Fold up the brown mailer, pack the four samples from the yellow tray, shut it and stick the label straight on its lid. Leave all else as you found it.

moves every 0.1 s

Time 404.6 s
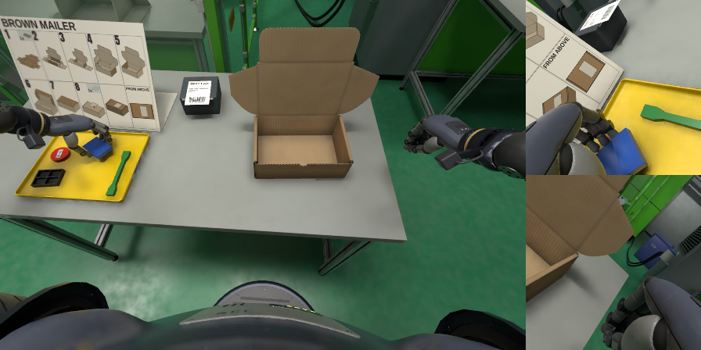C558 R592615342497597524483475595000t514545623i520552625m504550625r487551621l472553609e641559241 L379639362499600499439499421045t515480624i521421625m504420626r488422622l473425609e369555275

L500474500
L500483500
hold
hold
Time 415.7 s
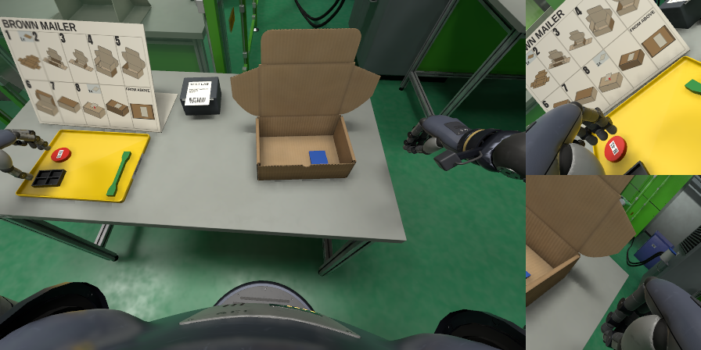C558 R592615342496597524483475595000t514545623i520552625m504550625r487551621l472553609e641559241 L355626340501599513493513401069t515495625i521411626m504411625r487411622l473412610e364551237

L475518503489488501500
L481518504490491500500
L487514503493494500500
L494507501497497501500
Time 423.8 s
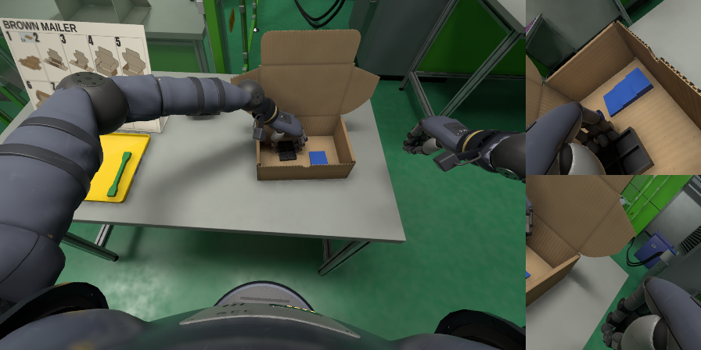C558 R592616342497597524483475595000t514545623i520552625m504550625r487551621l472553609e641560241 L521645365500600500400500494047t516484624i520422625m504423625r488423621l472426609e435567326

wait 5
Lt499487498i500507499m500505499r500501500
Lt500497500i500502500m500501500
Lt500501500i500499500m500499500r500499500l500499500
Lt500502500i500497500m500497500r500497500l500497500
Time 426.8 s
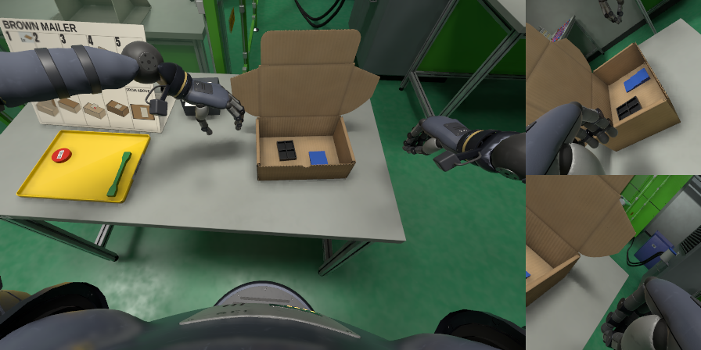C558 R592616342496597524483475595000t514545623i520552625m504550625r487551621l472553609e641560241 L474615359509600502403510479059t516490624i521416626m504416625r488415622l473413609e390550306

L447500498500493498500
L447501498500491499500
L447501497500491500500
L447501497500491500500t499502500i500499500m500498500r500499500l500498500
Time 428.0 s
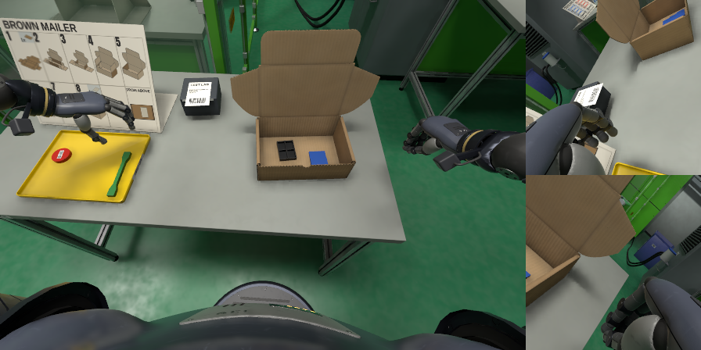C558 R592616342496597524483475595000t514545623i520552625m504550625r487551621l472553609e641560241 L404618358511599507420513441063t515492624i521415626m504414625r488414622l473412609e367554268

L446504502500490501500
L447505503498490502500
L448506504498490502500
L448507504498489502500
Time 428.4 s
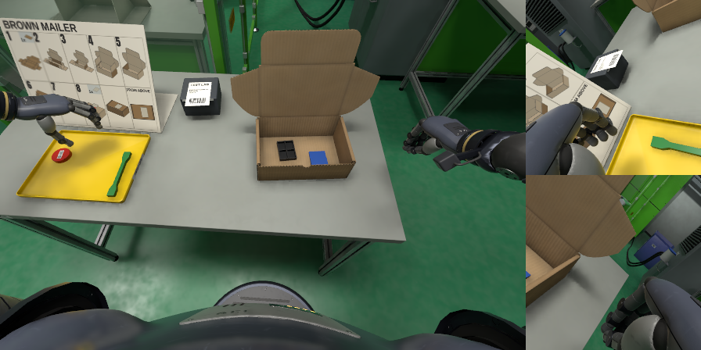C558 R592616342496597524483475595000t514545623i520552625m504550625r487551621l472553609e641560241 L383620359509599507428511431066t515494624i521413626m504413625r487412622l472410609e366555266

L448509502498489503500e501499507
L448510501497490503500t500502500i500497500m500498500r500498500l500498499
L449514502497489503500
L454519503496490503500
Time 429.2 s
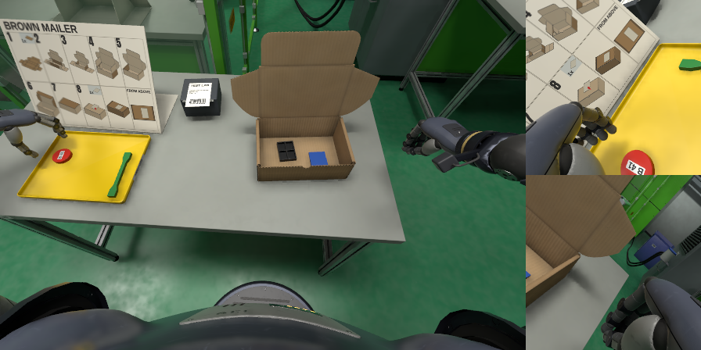C558 R592617342497597524483475595000t514545623i520552625m504550625r487551621l472553609e641560241 L349633361501600500447501415070t515496624i521410626m504411625r487410622l472409609e371560278

L500500499500500501500l500499500
Ll500501501
hold
Ll500501500
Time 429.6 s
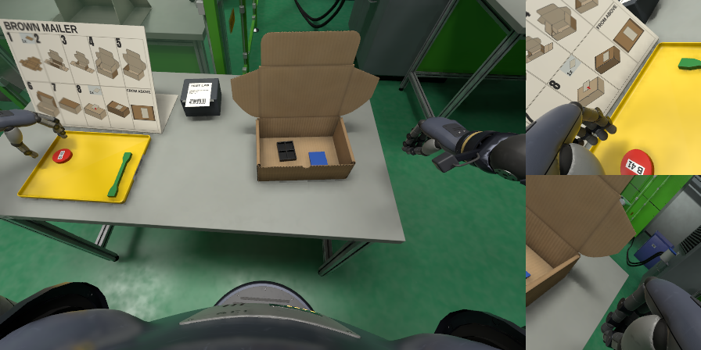C558 R592617342497597524483475595000t514545623i520552625m504550625r487551621l472553609e641560241 L349633360500600500447500415070t515496624i521410626m504411625r487410622l472410609e371560278

Lt500502500i501498500m500499500r500501500l500499500
Lt500507500i501492500m501495500r500516496l501506501
Lt500513500i502487500m502489501r501541479l504531498
Lt501514499i502487499m502485500r502547455l507551477
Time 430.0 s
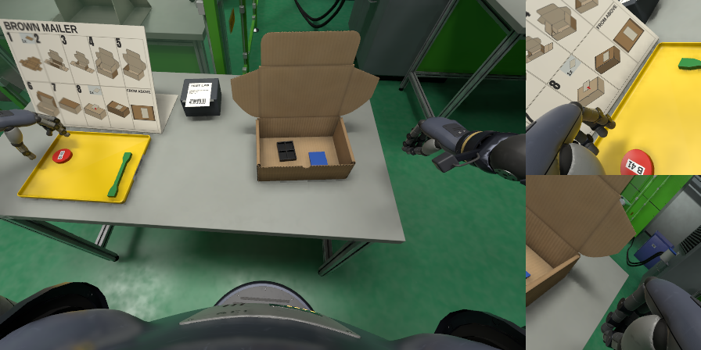C558 R592617342497597524483475595000t514545623i520552625m504550625r487551621l472553609e641560241 L349633360500600500447500415089t514505624i522399626m505403626r488440611l475430610e371560278

Lt501510498i502492498m502488499r503531451l505543454
Lm501493499r502511469l502519454
Ll500501473
Lr500500498l500497492
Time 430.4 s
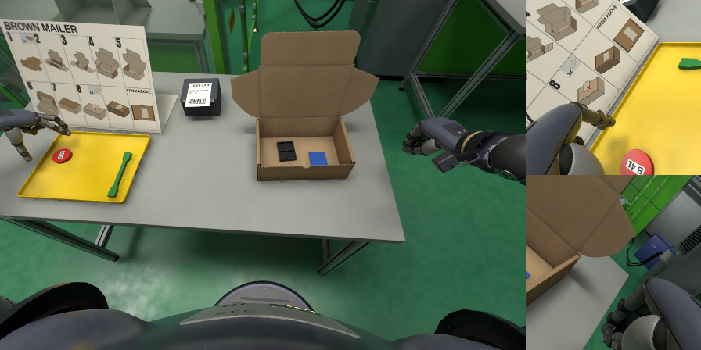C558 R592617342497597524483475595000t514545623i520552625m504550625r487551621l472553609e641560241 L349633360500600500447500415096t516512623i523398626m506394625r490460571l479461562e371560278

Lr500500495l500499497
Ll500500498
Lr500500498
Lr500500499
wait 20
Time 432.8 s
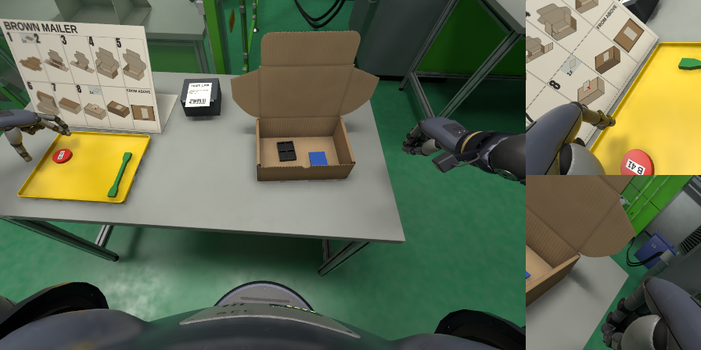C558 R592617342497597524483475595000t514545623i520552625m504550625r487551621l472553609e641560241 L349633360500600500447500415096t515512623i523398626m506394625r490460566l478461560e371560278

L498506499t500494502i501500500m500503500
L497513499500499500500t500489502i500508500m500511500
L498517500t500489501i500509499m500512500
L500518500t500486500i500507499m500512500
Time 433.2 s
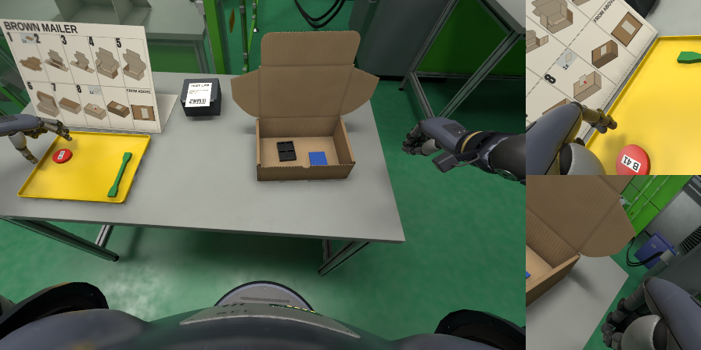C558 R592617342497597524483475595000t514545623i520552625m504550625r487551621l472553609e641560241 L348638360500600500448500415084t515503625i523406626m506403625r490460566l478461560e372562280

L500517500t500493500i500504499m500505500
L501515500t500493500i500501500m500505500
L501512500t500498500i500504500
L500510499t500494500
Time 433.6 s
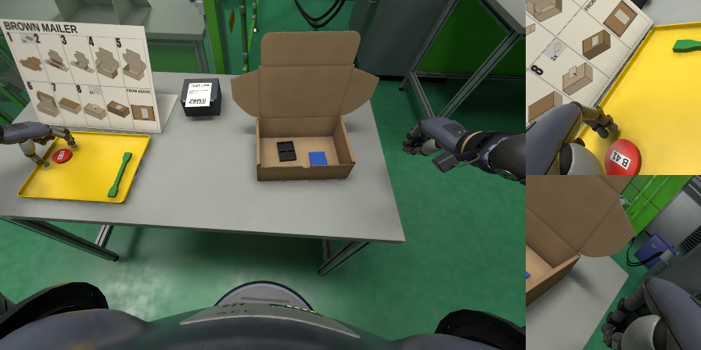C558 R592617342497597524483475595000t514545623i520552625m504550625r487551621l472553609e641560241 L348645360500600500448500415070t516494624i523409625m506410625r490460566l478461560e374566282

L500505500t500486500i500507501m500506500r500499498l501499498
Lt499500500i500502500m500502500r500499500l501500500
L500500500
Lr500500501l500500501
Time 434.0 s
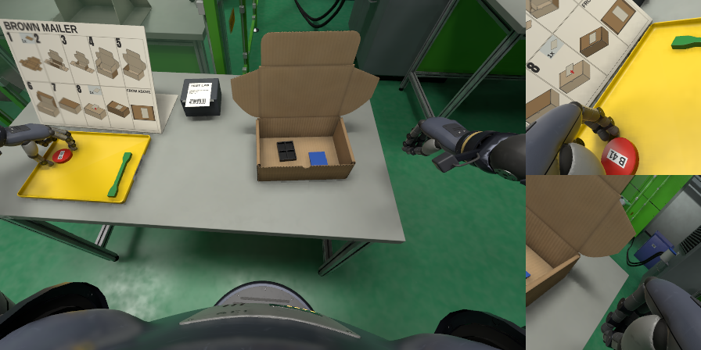C558 R592617342497597524483475595000t514545623i520552625m504550625r487551621l472553609e641560241 L348646360500600500448500415062t515490624i523414626m506413625r490459566l479461559e374567283

Lt500496500i500503500m500504500
Lt500488500i500512500m500512500
Li500512500m500512500
Lt500495500i500507500m500508500
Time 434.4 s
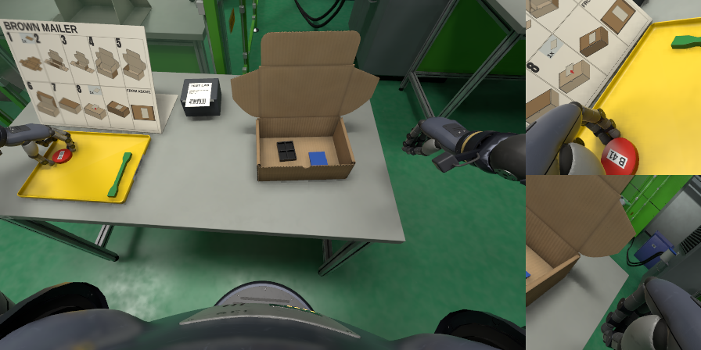C558 R592617342497597524483475595000t514545623i520552625m504550625r487551621l472553609e641560241 L348646360500600500448500415048t515484625i524422626m506421625r490459566l479461559e374567283

Lt501495499i500500499m500501499r500500499
Lt501487498i500502499m500503499r500500497l500500497
Lt502482497i499505499m500505498
Lt501485497i499507499m500507498r500500497
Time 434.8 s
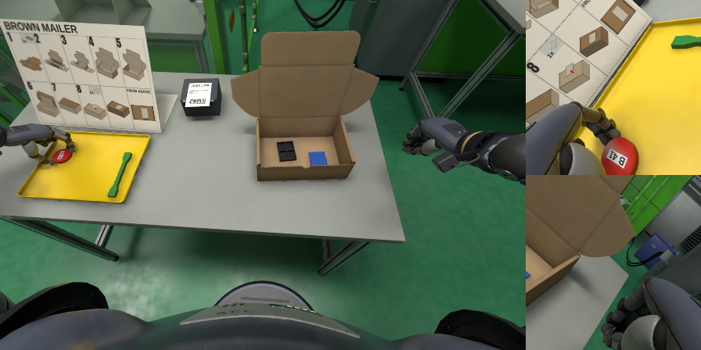C558 R592617342497597524483475595000t514545623i520552625m504550625r487551621l472553609e641560241 L348646360500600500448500415046t515482624i524422625m506421625r490459564l479461558e374567283

Lt501484497i499510499m500510498r500500497l501499498
Ll501499498
Lr500500497l501499498
L500498500r500500497l500500498
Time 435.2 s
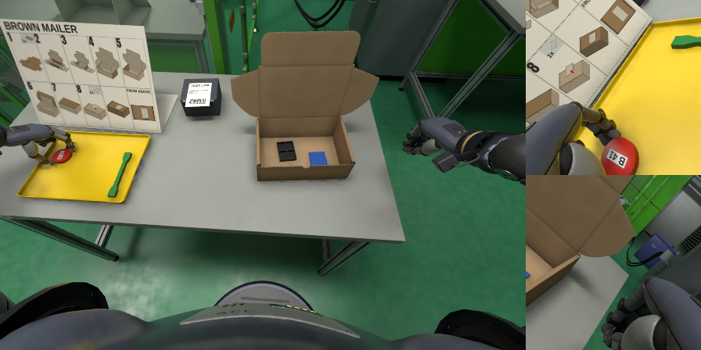C558 R592617342497597524483475595000t514545623i520552625m504550625r487551621l472553609e641560241 L348646360500600500448500415045t515482624i524423625m506422625r490460561l479460555e374567283

L500489500
L501478499500501500500t500483497r500499497l500500498
L506467499501503499500
L513460498503505498500
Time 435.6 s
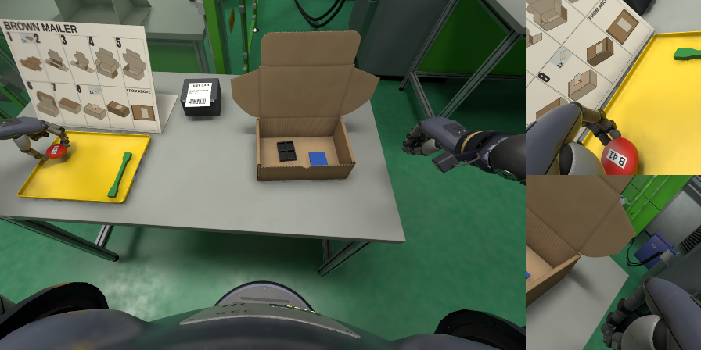C558 R592617342497597524483475595000t514545623i520552625m504550625r487551621l472553609e641560241 L349637360501600500446501416045t515482624i524423625m506422625r491459557l479460552e371562279

L524462498504506498500i499508499r499499499l500499499
L534469498504508497500
L541478498503510496500
L544485498503510497500r500499499l500499499
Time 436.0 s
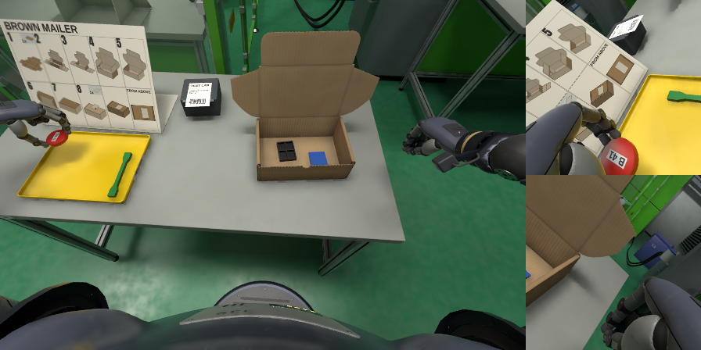C558 R592617342497597524483475595000t514545623i520552625m504550625r487551621l472553609e641560241 L363624359505600506437508423045t514482624i524423625m506422625r490458557l478459552e367556269

L547490497503510497500
L548493495502510497500
L547495494501510497500
L547495494502509497500
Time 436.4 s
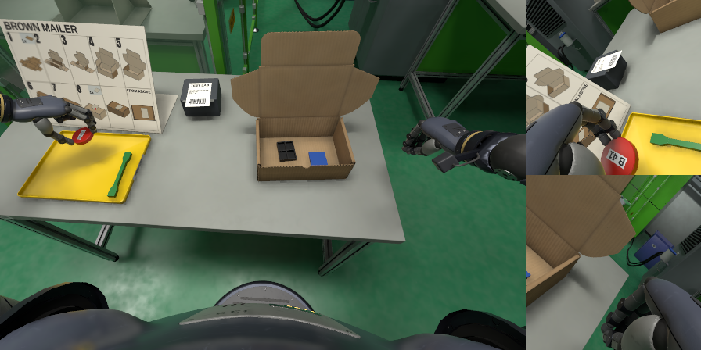C558 R592617342497597524483475595000t514545623i520552625m504550625r487551621l472553609e641560241 L384620358509599508426512434045t514482624i524423625m506422625r490457556l478458551e366555265

L548496495502509497500
L548497496502509498500
Re501500500 L548497497501509499500e502497508
L548497498500509500500
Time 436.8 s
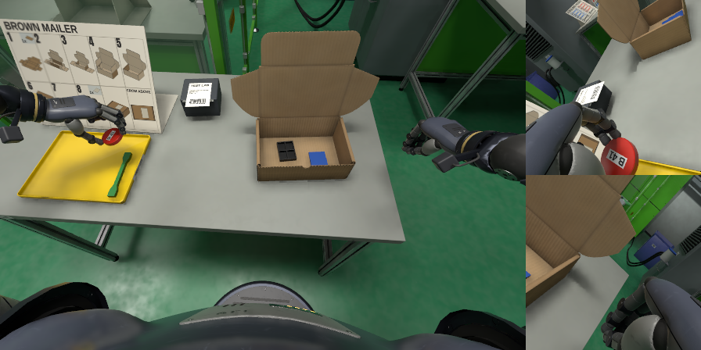C558 R592617342497597524483475595000t514545623i520552625m504550625r487551621l472553609e641560241 L405619356513599509418516445045t514482624i524423625m506422625r490457556l478458551e366554265

L549496498500509501500
L550497496499509501500
L550496496499509501500
Re500500501 L550496497500509501500e508496522
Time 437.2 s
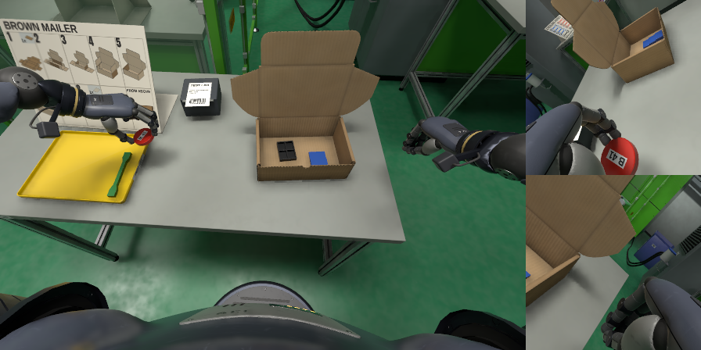C558 R592616342497597524483475595000t514545623i520552625m504550625r487551621l472553609e641560241 L427617354512599506411514457045t514482624i524423625m506422625r490457556l478458551e368554273

L549497497500509501500
L548498496499509501500
L548499496499509501500t502483497
L547499497499508501500
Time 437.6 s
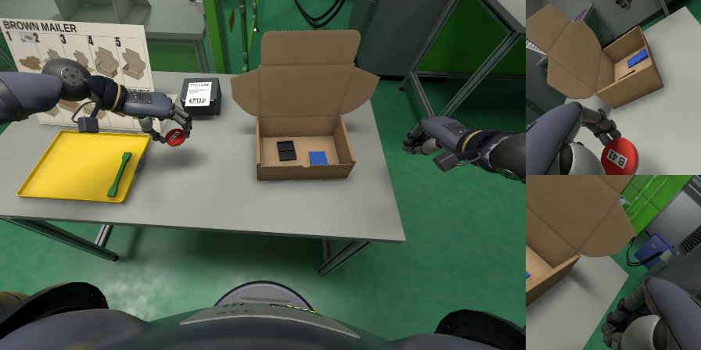C558 R592616342497597524483475595000t514545623i520552625m504550625r487551621l472553609e641559241 L448616353511599504406511469045t514482624i524423625m506422625r490457556l478458551e374552284

L548499498499508502500
L549499498500509502500e523493533
L549499497500508501500
L548499497500507501500
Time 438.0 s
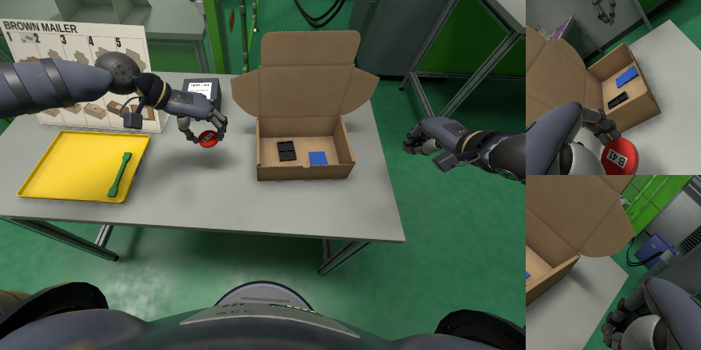C558 R592616342497597524483475595000t514545623i520552625m504550625r487551621l472553609e641560241 L470616351508600502402509481045t515482624i524423625m506422625r490457556l478458551e383550299

L548499496500505502500
L548499496500503502500
L548500496500503502500
L549501497500503502500
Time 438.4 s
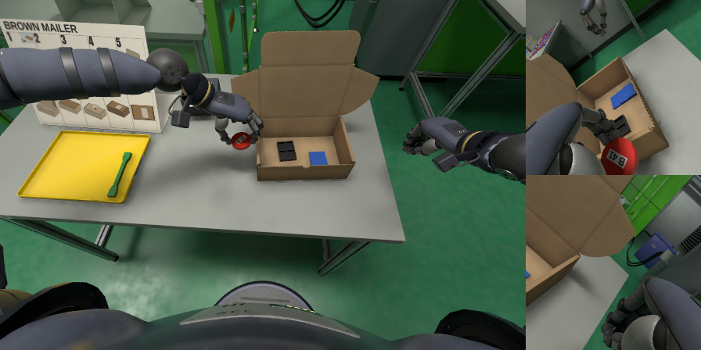C558 R592617342497597524483475595000t514545623i520552625m504550625r487551621l472553609e641560241 L491616350505600501401505488045t515482624i524423625m506422625r490457556l478458551e398548312

L550503497500503502500
L548507498500503503500e544495523
L539518499500503503500
L529531499500503502500
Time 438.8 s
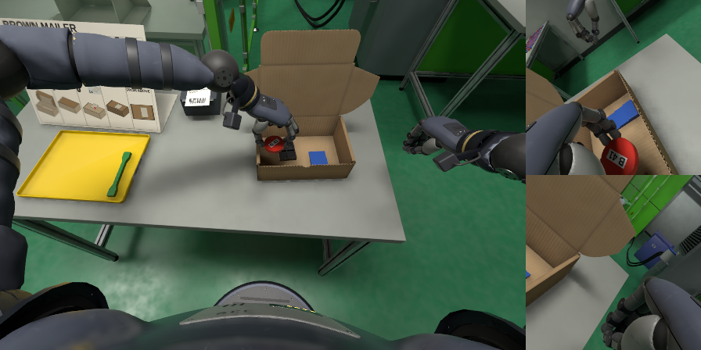C558 R592616342497597524483475595000t514545623i520552625m504550625r487551621l472553609e640559241 L511620349500600500400500492045t515482624i524423625m506422625r490457556l478458551e416546322

L515541499
L504545499
L499538499
L499527498
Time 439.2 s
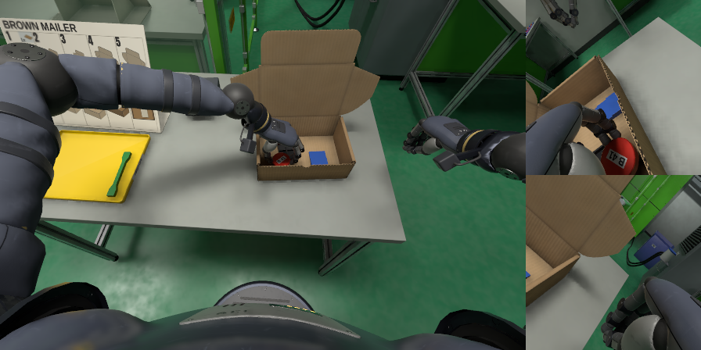C558 R592616342497597524483475595000t514545623i520552625m504550625r487551621l472553609e641559241 L515637348500600500400500494045t515482624i524423625m506422625r490457556l478458551e423556324

L499514499
hold
hold
hold
hold
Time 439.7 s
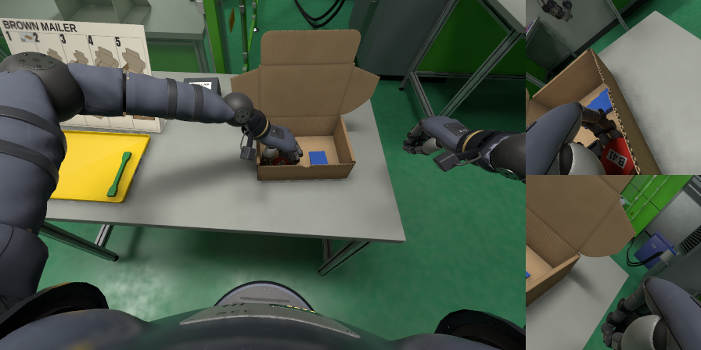C558 R592616342497597524483475595000t514545623i520552625m504550625r487551621l472553609e641559241 L515641348500600500400500494045t515482624i524423625m506422625r490457556l478458551e423559324

L500500500
L501502500
L501504500
L500506500500500501500
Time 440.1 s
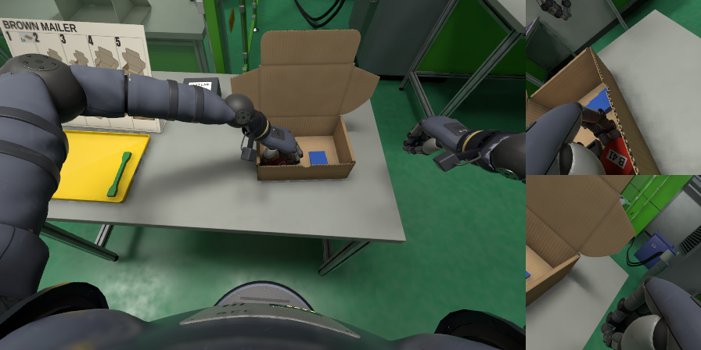C558 R592616342496597524483475595000t514545623i520552625m504550625r487551621l472553609e641559241 L515642348500600500400500494045t515482624i524423625m506422625r490457556l478458551e424559324

L500506500
L500506501
L500506501
L500505500
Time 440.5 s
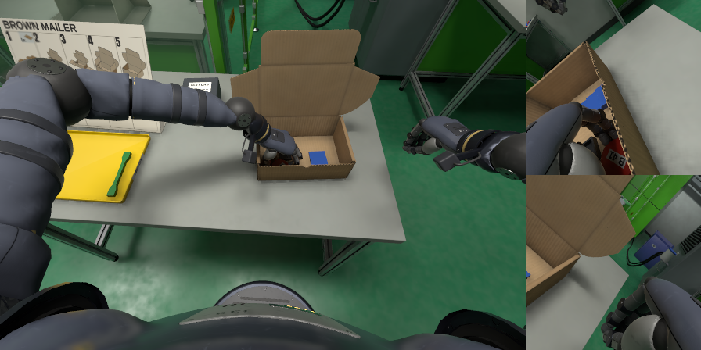C558 R592616342496597524483475595000t514545623i520552625m504550625r487551621l472553609e641559241 L515645349499600500400499494045t515482624i524423625m506422625r490457556l478458551e425561324

L500504500
L500503500
L501503500
L500500500
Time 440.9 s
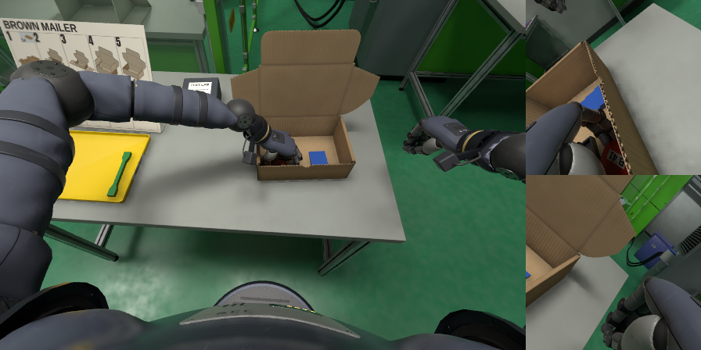C558 R592616343497597525483475595000t514545623i520552625m504550625r487551621l472553609e641559241 L515646349499600500400500494045t515482624i524423625m506422625r490457556l478458551e425562325

hold
hold
hold
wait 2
L501500500t500490499i499504500m500505499
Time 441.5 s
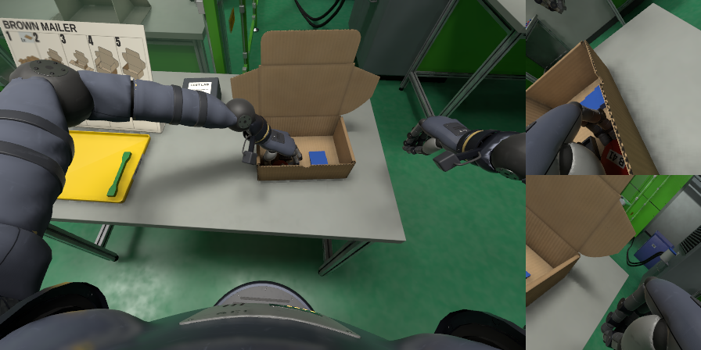C558 R592616342496597524483475595000t514545623i520552625m504550625r487551621l472553609e641559241 L515646349499600500400499494045t515482624i524423625m506422625r490457556l478458551e425561324

Lt500499500i500501500m500501500
Lt500501500i500499500m500499500
Lt500502500i500497500m500497500
Lt500503500i500496500m500496500
Lt500503500i500496500m500496500
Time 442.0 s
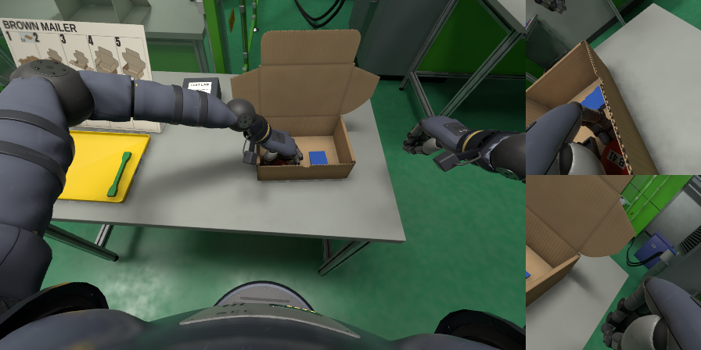C558 R592616342496597524483475595000t514545623i520552625m504550625r487551621l472553609e641559241 L515646349499600500400499494050t515485624i524421625m506420625r490457556l478458551e425561324

Li500496500m500496500
L500498500i500498500
L501489500m500498500
L501478500t500501500i500501500m500501500r500502502l500501501
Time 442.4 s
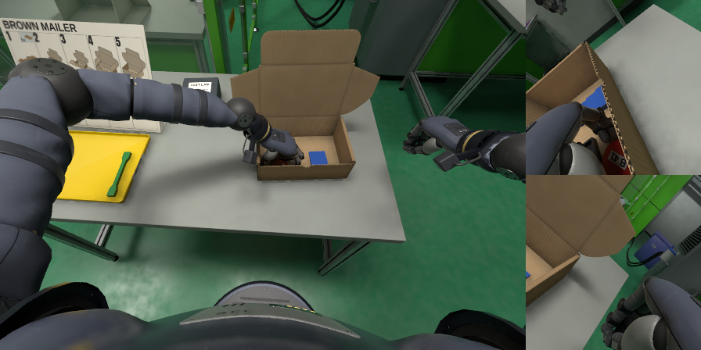C558 R592616342496597524483475595000t514545623i520552625m504550625r487551621l472553609e641559241 L515644349499600500400499494056t515488624i524417625m506416625r490457556l478458551e425560324

L500464500r500502506l501502505
L498454500r500500505l500502503
L491453499r500501504l501502505
L483459498499501499500t500498500i500502500m500503500r500501506l500501505
